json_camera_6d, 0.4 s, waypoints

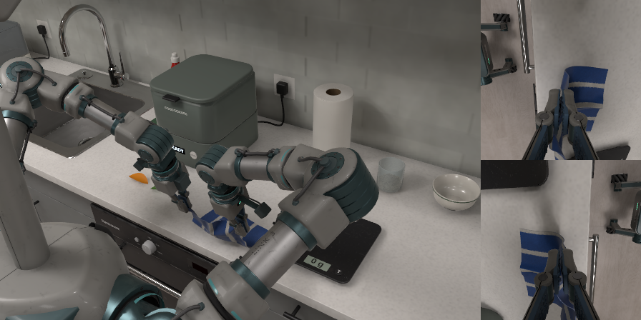R 3 160 1149, 24 68 69, -54 68 -49, 2. L -140 113 1231, 22 67 70, 54 -69 49, 1. Base. Camera 888, -7 -81 -58
{"right": {"position": [0.003, 0.160, 1.149], "rotation": [0.807, 0.256, -0.532, -0.540, 0.684, -0.490], "gripper": 0.002}, "left": {"position": [-0.140, 0.113, 1.231], "rotation": [-0.814, -0.271, 0.513, 0.537, -0.687, 0.490], "gripper": 0.001}, "base": [0.000, 0.000, 0.000]}

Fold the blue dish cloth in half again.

{"right": {"position": [0.002, 0.165, 1.149], "rotation": [0.807, 0.256, -0.532, -0.541, 0.684, -0.490], "gripper": 0.000}, "left": {"position": [-0.142, 0.118, 1.231], "rotation": [-0.814, -0.272, 0.513, 0.537, -0.687, 0.489], "gripper": 0.000}, "base": [0.000, 0.000, 0.000]}
